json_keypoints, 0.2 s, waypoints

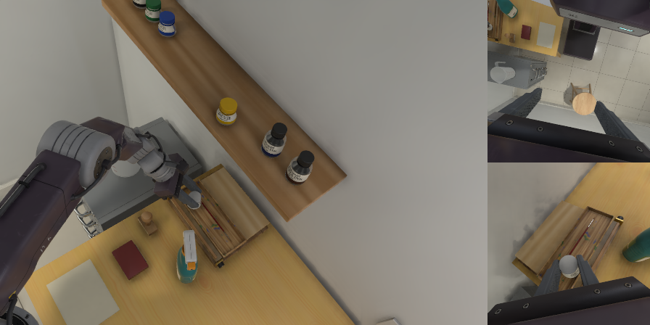R 215 -666 83, -40 -41 -82, -71 71 0, 34. L 401 -77 551, 0 0 -100, 0 100 0, 110. Camera -116 -376 981, 32 -45 -83, -62 -77 18
{"right": {"points": [262.8, -617.1, 181.5, 233.6, -685.0, 83.2, 195.4, -646.8, 82.9]}, "left": {"points": [400.8, -77.7, 671.2, 400.7, -12.4, 551.4, 400.7, -142.4, 551.1]}}

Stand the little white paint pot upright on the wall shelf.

{"right": {"points": [263.2, -616.6, 214.0, 221.7, -672.3, 115.7, 207.6, -658.2, 115.6]}, "left": {"points": [400.5, -77.1, 671.5, 400.5, -11.9, 551.5, 400.5, -141.9, 551.4]}}
